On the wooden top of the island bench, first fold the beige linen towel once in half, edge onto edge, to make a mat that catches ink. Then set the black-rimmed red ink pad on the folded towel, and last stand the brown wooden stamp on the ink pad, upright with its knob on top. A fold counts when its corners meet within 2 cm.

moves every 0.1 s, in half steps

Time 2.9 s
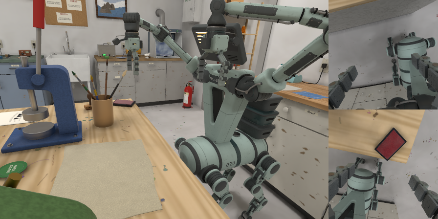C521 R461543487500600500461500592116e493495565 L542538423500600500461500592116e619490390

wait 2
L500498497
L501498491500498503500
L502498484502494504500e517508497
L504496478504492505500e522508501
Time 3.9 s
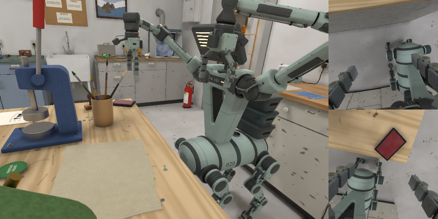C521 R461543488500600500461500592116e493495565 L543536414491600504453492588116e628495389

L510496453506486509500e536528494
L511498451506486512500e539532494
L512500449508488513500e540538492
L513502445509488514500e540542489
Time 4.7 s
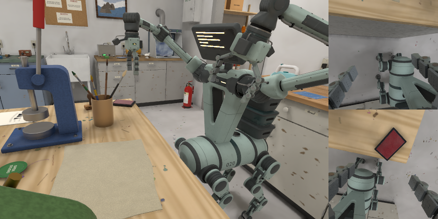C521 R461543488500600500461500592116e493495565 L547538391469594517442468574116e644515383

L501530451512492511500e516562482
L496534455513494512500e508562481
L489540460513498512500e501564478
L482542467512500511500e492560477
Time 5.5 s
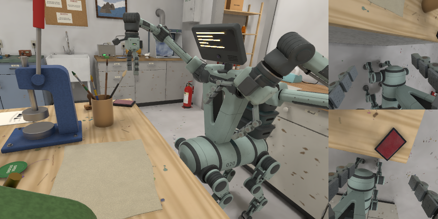C521 R461543487500600500461500592116e493495565 L539556376455583534448445565116e641542373

L446540503502512504500e452540475
L441536509500512503500e446530476
L439536513499512502500e445524477
Re500496500 L439530515494514501500e442510481
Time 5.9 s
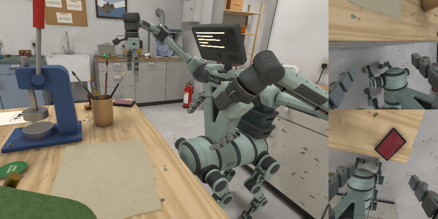C521 R461543487500600500461500592116e493495565 L526564378457581539456443569116e629550367

Re501500498 L440526518493514500500e441498482
Re501502498 L434520519488516499500e436490483
L436518520484516498500e435482488
Re500498500 L446514517484514498500e444476492
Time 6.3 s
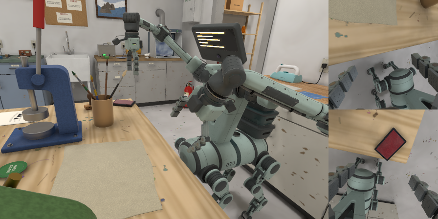C521 R461543487500600500461500592116e493495565 L513569382463585537464449578116e615548364

L453510513482512497500e449470495
L457508508481510496500e452468498
L462504505481510496500e460462501
L468500499478508496500e460458504
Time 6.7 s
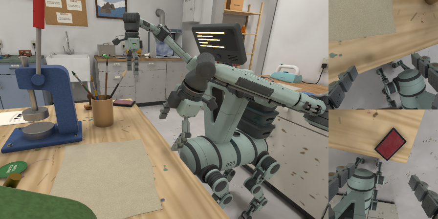C521 R461543488500600500461500592116e493495565 L503571384468591528470462588116e604540364

L472496495478506496500e471456506
L476496492478506496500e473458507
L479492488480506498500e476456510
L483490485480504498500e483460510
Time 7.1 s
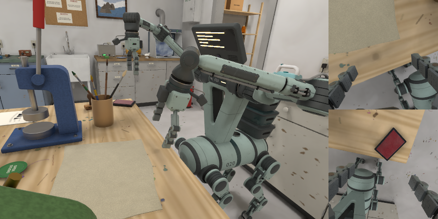C521 R461543488500600500461500592116e493495565 L498570382472595514474478594116e597531365

L487488483480502498500e485462511
L490488483482502497500e489462512
L493488483484500498500e493470510
L495488484486500499500e494476508
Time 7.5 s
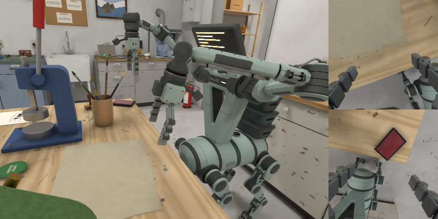C521 R461543488500600500461500592116e493495565 L495567378474597501475492596116e595523368

L496490485488500499500e496476509
L498490489491500499500e497480508
L499492492492500497500e496486505
L500496493e498490503
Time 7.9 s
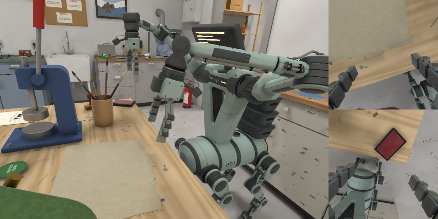C521 R461543488500600500461500592116e493495565 L495565376475597494475499597116e594519369

L500500497497500500500
hold
hold
hold
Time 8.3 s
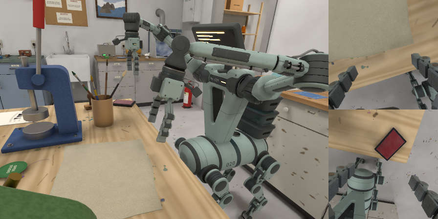C521 R461543488500600500461500592116e493495565 L495565375475597493475500597116e594518370

L495510469500500500494
L487522439
L485530422
L483532418500498500500
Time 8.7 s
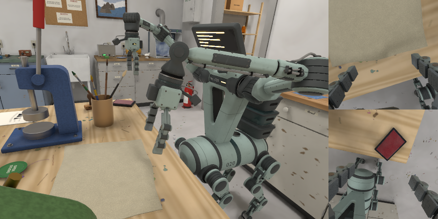C521 R461543487500600500461500592116e493495565 L492569364475597494475500597116e592521369

L484534427500498500500
L486536441
L492534457
L494530471e496506499
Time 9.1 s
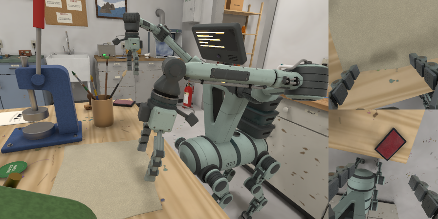C521 R461543487500600500461500592116e493495565 L489576351476597494474499597110e588524368

L496516485
L498504496
hold
hold
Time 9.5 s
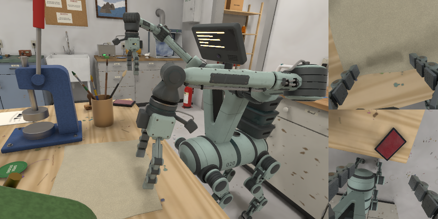C521 R461543488500600500461500592116e493495565 L489578349475597494474500597110e588524368

L500502500
L494516501
L488528499
L488530499
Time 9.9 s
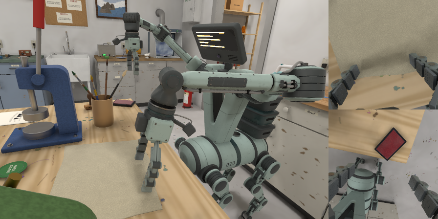C521 R461543488500600500461500592116e493495565 L487582349475597493474500597110e586525368

L493524500499500502500
L497520500
hold
L501514498
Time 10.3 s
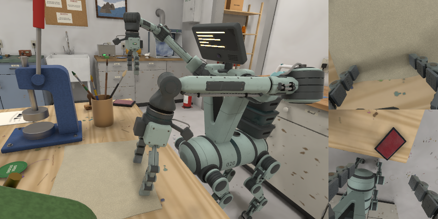C521 R461543488500600500461500592116e493495565 L486584349474596493474500597112e586526368

L503512500501498498496
L505510504501496498500
L509512511500492500500
L513512519500488500500
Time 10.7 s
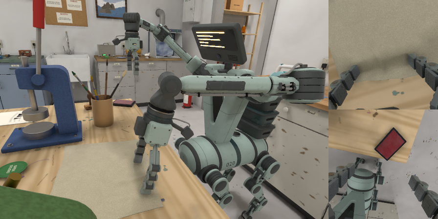C521 R461543488500600500461500592116e493495565 L487583350474596492471500596111e587526368

L517512527501484498500
L520514534502478497500
L521516540503476500500
L518516543503476500500
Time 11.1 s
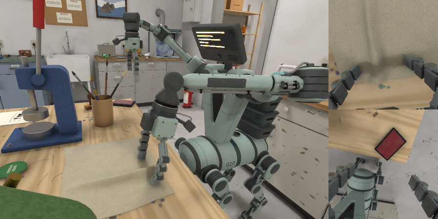C521 R461543488500600500461500592116e493495565 L491584357475596487457501590109e591525367

L518516543504474498500
L516516543504476498500
L514518542506478499500
L512518538506478499500
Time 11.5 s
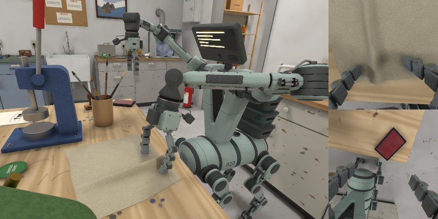C521 R461543488500600500461500592116e493495565 L493584366478596482443502582109e592524368

L510518534506480499500
L507518527506486499500
L506518522507490500500
L505518514507492500500
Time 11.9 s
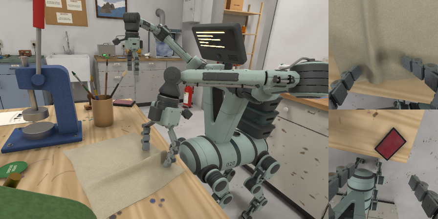C521 R461543488500600500461500592116e493495565 L495584371481596480435502576109e590522368

hold
hold
L502516504
L498502499500500500510
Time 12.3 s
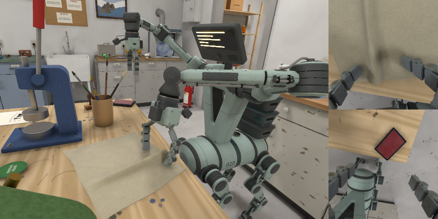C521 R461543488500600500461500592116e493495565 L495584371481596481433502574109e590522368

L500506500502500501500
L503510502505498504500
L505504504
L500490500
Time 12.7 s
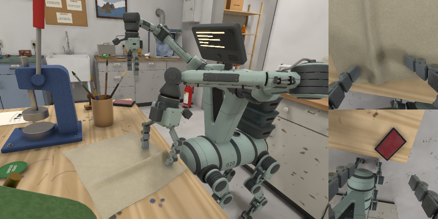C521 R461543488500600500461500592116e493495565 L495585372481596482433500574115e591523368

L490470493
L484456488
L489470492
hold
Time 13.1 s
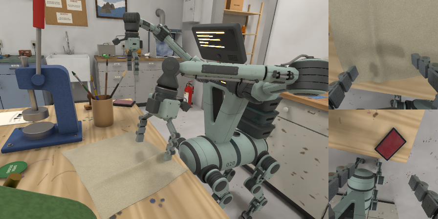C521 R461543488500600500461500592116e493495565 L493578370480596482433500574116e589521369

hold
R512506467497498508460 L479474488498502503460
R522514432493494513460 L456450476494502508460
R528518409493492517460e505484452 L431456465487502515460e465478514
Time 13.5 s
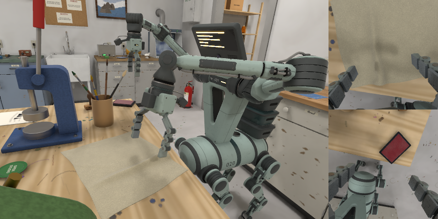C521 R463544480495600498459500591116e493494562 L488572368478596481434499575116e586519370

R531520402490492520500e509482443 L413474457480502520500e459484515
R533520396488492521500e511484441 L404484453476502522460
R533520396489492519460e512488439 L405494454479502519460
R533518396489492519460e514488433 L413506460483504520460
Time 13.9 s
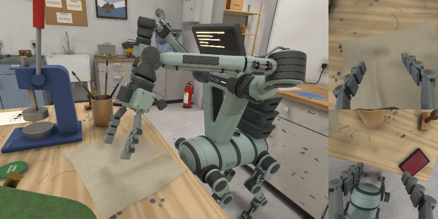C521 R470549458481598491454499589082e495490548 L468568358464588468435501576075e575517374

R533518396488490521460e516490433 L430518467487504518460
R535518397486490519460e519492432 L454528474491504513471
R535518397486492519460e523496430 L476534482
R533518396486492519460e527498428 L490522490
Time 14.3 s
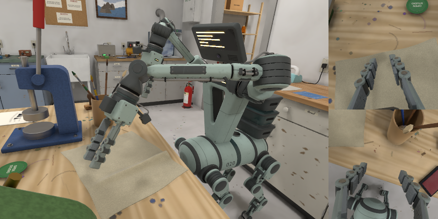C521 R477553435467593481448499586076e500489531 L457574352456582464437500577032e569520375

R533518396486490519500e531500426 L497508498
R534518399484490518464e531504426
R535518397484492518500e535508424
R533520396484492518500e539512422
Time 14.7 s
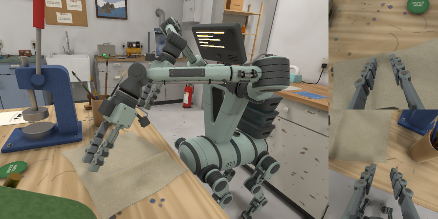C521 R485557412456585470443499582032e507490514 L456574352456582464437500577032e569521375

R532522397484492518500e542518424
R531524399484490518500e544522426
R532530405485490517500e532536429
R525542424488494513500e508550441
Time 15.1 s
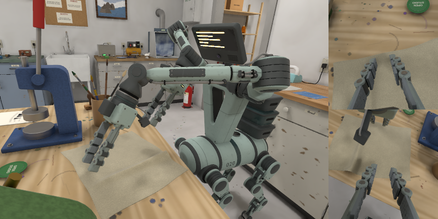C521 R491563390448575459438499578032e515496497 L456574352456582464437500577032e569521375

R517554446491496509500e488558455
R508552471494496505500e477552474
R503544490e475540490
R498526499e482522497
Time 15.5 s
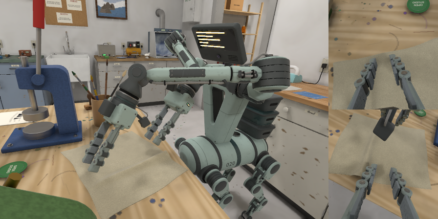C521 R494574383446571455436500577032e512507490 L456575352456582464437500577032e569521375

hold
hold
hold
R500502500 L500504500
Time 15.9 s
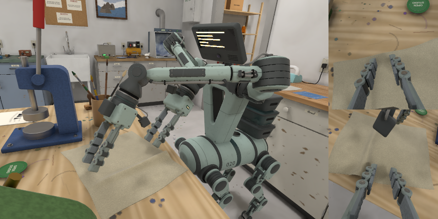C521 R494575383446571455436500577032e511508490 L456575352456582464437500577032e569521375

R497512500500504500500 L497514500500502500500
R493524500500506500500 L493526500500504500500
R494528498500504500500 L494530498
R497524498 L497526498
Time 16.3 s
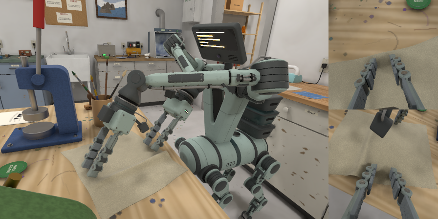C521 R493579383444571457438500579032e511510489 L455579352455582464438500579032e568523375

R497518498 L498520499
R495520496
L500518500
R498518499
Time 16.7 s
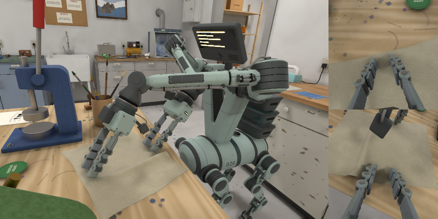C521 R492579383443570456439500579032e511510488 L455579352454581463438501579032e568523374

hold
hold
L498520499
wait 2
R498518499502500497490 L500518497502500497490
R498518499502498497490 L500518497502498497490
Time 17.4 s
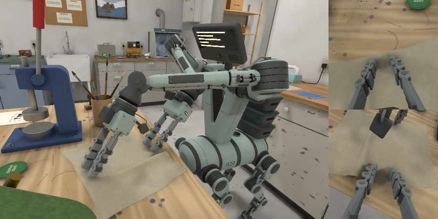C521 R492579383444570456439500579032e511510489 L455579352454581463438501578032e568523374

R498518499502498497490 L498518499504498498490
R500518497502496497500 L500518500502498497500
R501518496502496497490 L501518498501496498500
R502516497502496497490 L500518497501496498490
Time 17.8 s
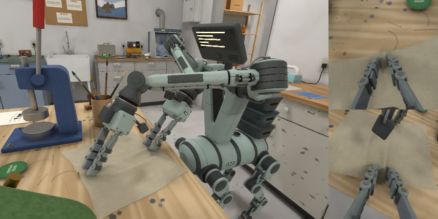C521 R492579383444570455437500578022e510510489 L455579352455581463436500577020e567523375

R502518497501496498490 L501516496502496497490
R502518497501496498490 L500516497502496497491
R501518498502496497500 L501516498501498498494
R501516498502496497491 L501516498501498498500
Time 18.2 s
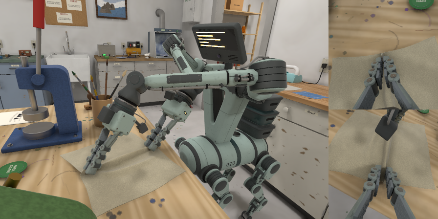C521 R492579383445570454435500576011e510510490 L455579352456581462435500576003e567523375

R501516498502498497494 L500514497
hold
hold
hold
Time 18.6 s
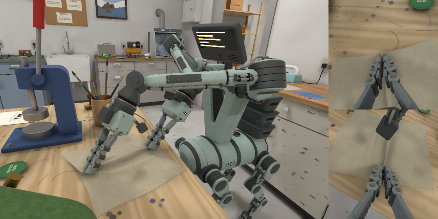C521 R492579383445570453435500576006e509510490 L455579352456581462435500576003e567523375

R490482507502496497500 L492480501501496498500
R475448517502492497500 L483446507501492498500
R462422525500490500490 L475422514500490500495
R463420527500490500500 L473418517500490500500
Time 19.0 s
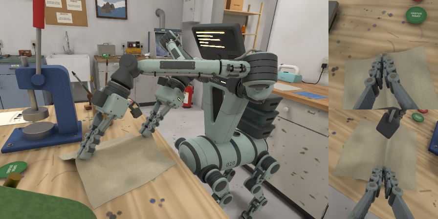C521 R487568387449571451430500572006e505506497 L451567354459582460430500572003e563519379

R458428527500490500500 L468426517500488500500
R455434529500488500500 L465430517500486500500
R452436532500486500500 L463430520500486500500
R449438533500486500500 L460432521499486502500
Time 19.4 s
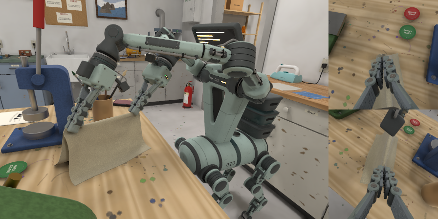C521 R476553393454571446424500565002e499502509 L444551358464583457423500564002e552514389

R447440533500488500500 L460434521499484502500
R449442533500488500500 L465438517499484502500
R458452527502486501500 L489464505500486503500
R477470515504486505500 L516498485503490507500
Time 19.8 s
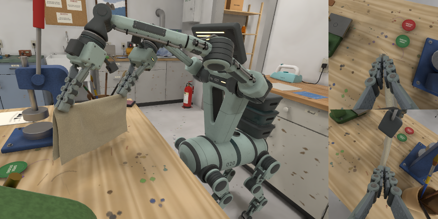C521 R467541400460571442418499557002e493502520 L439541361467582453417499555002e540512401

R510508490504492508500 L536530467505494511500
R538544471506498509500 L546550467506498509500
R553562464506500509500 L548560468507500507500e570508437
R553564467506500509500e530498452 L547562470507500507500
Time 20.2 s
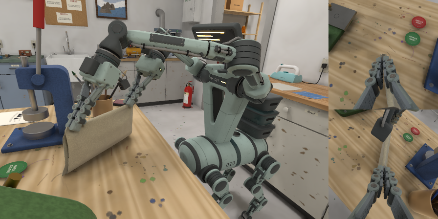C521 R475550394456570444417491555002e495502514 L449552354462581456416491554002e554512387

R549564469504500508500 L548560471507500507500
R549564466505500506500 L548560468505500506500
R551566467507500507500 L546560467505500506500
R551564467506500509500 L548560468505500506500
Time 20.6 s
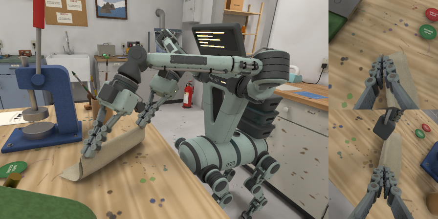C521 R486565387452570447417484554002e502504503 L459565347458581459417484554002e568517376

R552558466504500508500 L549556469505500506500
R552552466505500506500 L548548468506500505500
R547542470504500505500 L543538472505500504500
R538530475502500504500 L535526476502500504500
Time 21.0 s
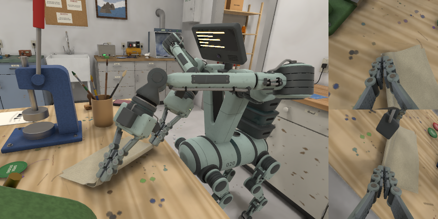C521 R496575379448569450419478554002e510508491 L469575340454580462418479553002e581524370

R522514486e508516481 L519514487
R508504496
L500500500501500498500
R499500502
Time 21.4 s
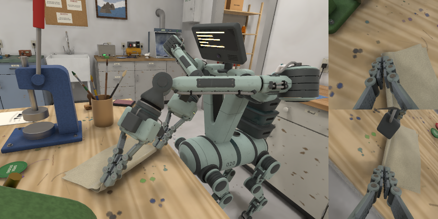C521 R498576378448569450419478554002e511511489 L471576339454581462418478553002e584525369

hold
hold
hold
R502498501500500500540 L500498500499500502540
R503494502500500500540 L502494501499500502540
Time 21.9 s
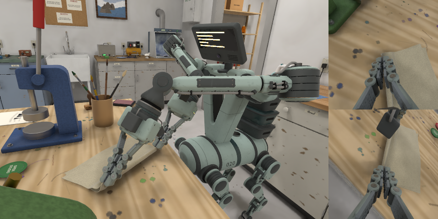C521 R498576379448569450419478554002e510510489 L471576339454580462418478553002e584525369

R505490504500500500540 L503490502500500500540
R504488505502498501540 L505486504500500500540
R507482507502498501540 L508480506500500500540
R512472514500500500540 L511472508500500500540
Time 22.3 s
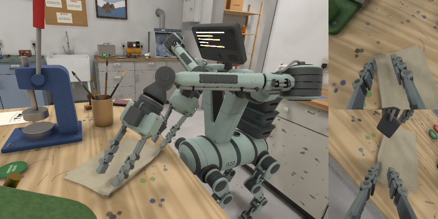C521 R499573380448569450418477553028e511508490 L472572340454580462418478553044e585524369

R513458529498504499540 L519454511503500500540
R508450547498510499540 L528440513505502496540e519478504
R490460569500518497540 L545442503511506488540
R466478589498526496540 L559450486516508482538
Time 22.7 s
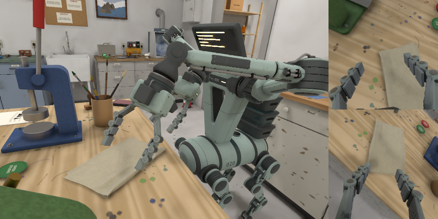C521 R499563392444569454424479561067e510500498 L480560341457585468419479554099e590521369

R453492596496530495540 L564460477519510477500
R449498599497530493540 L562466476518512476500
R446502599497532493529 L562470476516514475500
R444502598496534495500e483478557 L563470474517514473500
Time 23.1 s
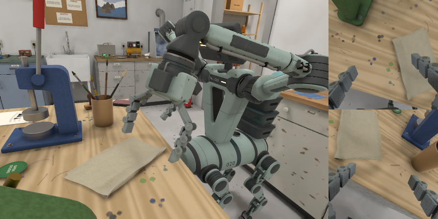C521 R488563414438570465439485578116e504494512 L494552335471594483421487560116e590519370

R445502596498532496500e488478558 L560470475517512473500
R447502597498532496500 L559470476514514473500
R446502599497532498500 L559472476512514474500
R446502599497532498500 L556474477510514473500
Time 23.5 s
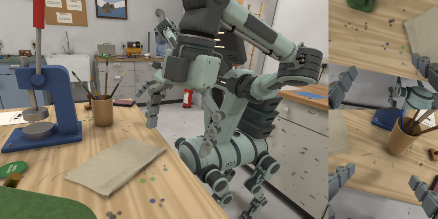C521 R477563436433571477458489590116e500490525 L507545330489599496426494567116e584515372

R446502599495534496500 L548478481508512476500
R447504597495534496500 L535484486506508482500
R447502597496532499500e491494560 L519492491503504490500
R447502597496532499500e495494561
